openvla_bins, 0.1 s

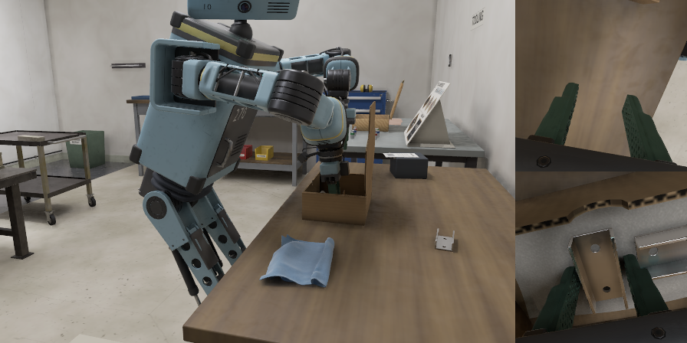R 219 86 1180, 14 97 19, 31 -22 93, 43. L 258 -85 1377, 1 97 23, -95 -6 29, 44. Base. Camera 378, -1 -97 -23

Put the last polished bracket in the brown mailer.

128 128 128 128 128 128 116 128 128 128 128 128 128 102 128 128 128
